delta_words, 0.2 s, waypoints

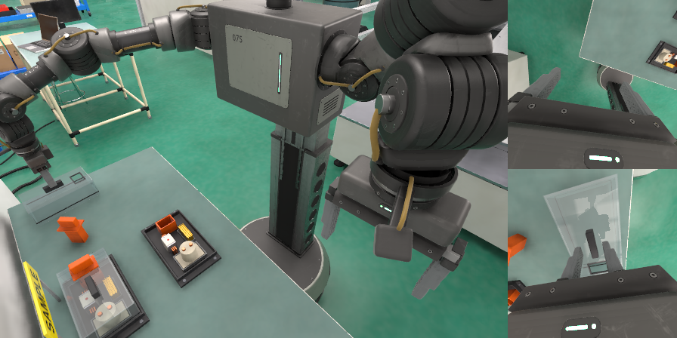R -679 614 672, 0 100 0, -72 0 69, 37. L 141 313 196, 0 100 0, -74 0 68, 110. Base. Camera 719, -1 65 76, 100 2 0

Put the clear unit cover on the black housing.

R left 1 down 12 away 1 tipaway 0 L right 0 B500500500
